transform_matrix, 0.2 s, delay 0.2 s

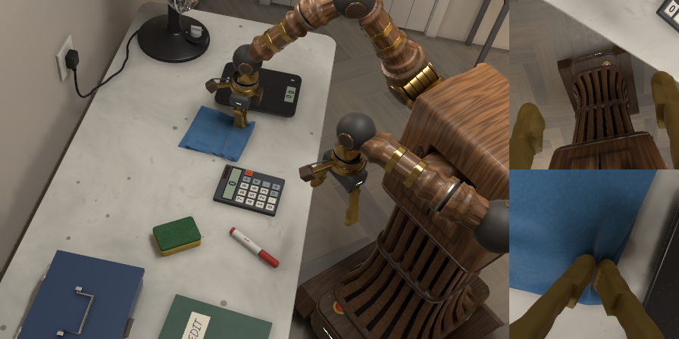R 375 -466 758, 0 0 -100, -79 -62 0, 2. L 426 -62 919, 0 0 -100, 0 -100 0, 100. Camera 1096 444 1965, -42 -48 -77, -82 56 10
right matrix: 0.618 -0.786 0.003 0.375 -0.786 -0.618 0.000 -0.466 0.002 -0.002 -1.000 0.758; gripper: 0.002
left matrix: 1.000 0.000 -0.001 0.426 0.000 -1.000 0.003 -0.062 -0.001 -0.003 -1.000 0.919; gripper: 0.100

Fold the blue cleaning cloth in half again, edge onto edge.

right matrix: 0.618 -0.786 0.003 0.365 -0.786 -0.618 -0.001 -0.456 0.002 -0.001 -1.000 0.774; gripper: 0.001
left matrix: 1.000 0.000 0.000 0.426 0.000 -1.000 0.002 -0.062 0.000 -0.002 -1.000 0.919
